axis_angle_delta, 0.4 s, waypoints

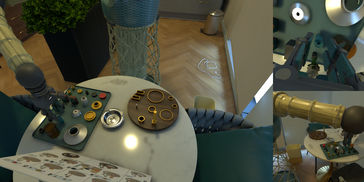R 657 -518 832, -1 0 -100, 88 -48 -1, 33. Camera 1169 -229 1431, -68 13 -72, 22 98 -3

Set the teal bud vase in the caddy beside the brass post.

position: -0.1 0.0 -3.5; rotation: -0.77 0.62 0.18 0.3
